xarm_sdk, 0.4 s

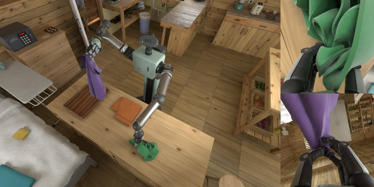R 552 -232 682, 91 24 -34, -20 97 17, 1, tips 0 -7 144, 23 -7 142, 0 12 149, -23 -8 142. L 696 350 29, 3 -1 -100, 100 9 3, 10, tips 0 22 144, 23 -5 146, 0 -7 147, -23 4 144. Base. Camera 1009 566 1312, -50 -34 -80, -58 81 2
right.set_servo_cartesian([551.6, -232.2, 681.6, 154.1, 67.8, 167.4])
right.set_gripper_position(8)
right.move_thumb(0.0, -7.2, 143.8)
right.move_index(23.0, -7.4, 142.1)
right.move_middle(0.0, 11.6, 149.3)
right.move_ring(-23.0, -8.3, 141.9)
left.set_servo_cartesian([696.1, 350.3, 28.9, 178.4, 0.5, 95.0])
left.set_gripper_position(71)
left.move_thumb(0.0, 21.5, 144.1)
left.move_index(23.0, -4.7, 146.3)
left.move_middle(0.0, -6.7, 146.8)
left.move_ring(-23.0, 3.9, 144.4)
base.move(0.0, 0.0, 0.0)

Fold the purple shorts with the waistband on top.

right.set_servo_cartesian([551.1, -232.8, 682.1, 154.3, 67.9, 167.5])
right.set_gripper_position(0)
right.move_thumb(0.0, 11.6, 132.6)
right.move_index(23.0, -8.4, 141.5)
right.move_middle(0.0, -8.7, 140.3)
right.move_ring(-23.0, -10.5, 140.5)
left.set_servo_cartesian([725.4, 304.5, 51.2, 172.5, 2.7, 94.9])
left.set_gripper_position(0)
left.move_thumb(0.0, 1.3, 135.9)
left.move_index(23.0, 5.3, 141.7)
left.move_middle(0.0, 6.0, 141.3)
left.move_ring(-23.0, 11.5, 140.4)
base.move(0.1, 0.1, 0.0)
